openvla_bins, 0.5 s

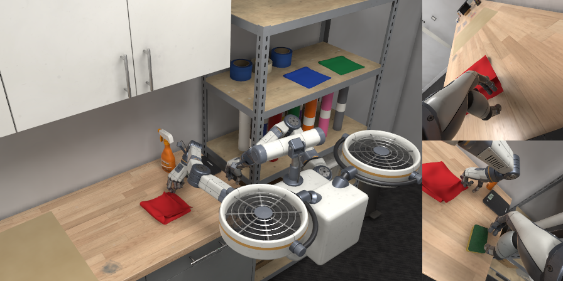R 103 177 2064, 0 83 56, -65 -42 63, 27, tips 15 26 124, 24 68 125, 6 68 125, -10 41 66, -21 39 60. L -163 226 2176, 3 82 57, 79 -37 49, 32, tips 15 -23 124, 23 -70 126, 6 -70 126, -10 -40 66, -21 -39 60. Camera 2326, 0 -83 -55

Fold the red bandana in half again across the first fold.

128 128 128 128 128 128 72 128 128 128 128 128 128 128 128 128 128 128 128 128 128 128 129 132 133 128 128 128 85 128 128 128 128 128 128 128 128 128 128 128 128 128 128 128
